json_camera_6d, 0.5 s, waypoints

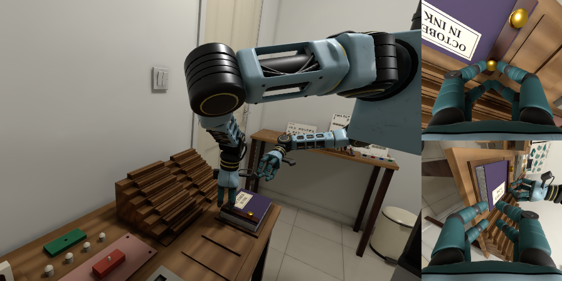R 224 146 862, -60 60 -53, -23 -77 -60, 12, tips 18 -14 131, 19 14 131, -19 14 131, -19 -14 131. L 48 214 680, -8 96 28, -5 28 -96, 12, tips 18 14 129, 19 -14 130, -19 -5 127, -19 5 127. Base. Camera 454, 8 -96 -28
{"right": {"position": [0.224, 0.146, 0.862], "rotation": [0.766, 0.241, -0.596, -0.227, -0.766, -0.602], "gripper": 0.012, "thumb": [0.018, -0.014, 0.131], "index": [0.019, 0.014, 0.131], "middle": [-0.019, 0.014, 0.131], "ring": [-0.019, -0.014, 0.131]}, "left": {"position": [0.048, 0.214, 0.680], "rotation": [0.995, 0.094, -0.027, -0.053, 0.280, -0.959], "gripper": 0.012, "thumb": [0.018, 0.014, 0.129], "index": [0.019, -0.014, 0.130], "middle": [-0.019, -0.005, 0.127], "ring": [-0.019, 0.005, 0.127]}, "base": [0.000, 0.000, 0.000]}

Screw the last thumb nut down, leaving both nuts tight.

{"right": {"position": [0.224, 0.146, 0.862], "rotation": [0.766, 0.246, -0.594, -0.217, -0.771, -0.599], "gripper": 0.012, "thumb": [0.018, -0.014, 0.131], "index": [0.019, 0.014, 0.131], "middle": [-0.019, 0.014, 0.131], "ring": [-0.019, -0.014, 0.131]}, "left": {"position": [0.052, 0.216, 0.668], "rotation": [0.790, -0.111, 0.603, 0.607, 0.274, -0.746], "gripper": 0.018, "thumb": [0.018, 0.018, 0.129], "index": [0.019, -0.018, 0.131], "middle": [-0.019, -0.008, 0.127], "ring": [-0.019, 0.009, 0.127]}, "base": [0.000, 0.001, 0.000]}
